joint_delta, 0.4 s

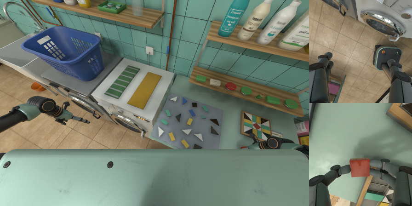R joints -51 73 83 82 -37 69, 193 -610 33, 0 0 -100, 15 -99 0, 37, tips 0 -28 129, 12 26 131, -12 26 131. L joints -29 79 103 73 -64 104, 345 511 157, 0 0 -100, 0 -100 0, 126, tips 0 75 145, 12 -74 147, -12 -74 147. Torso joints 856. Base. Camera 118 0 801, 50 0 -87, 0 -100 0

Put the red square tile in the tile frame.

R489490376657514158485t500503499i500497498m500497498 L499501500500501500500 B500500500
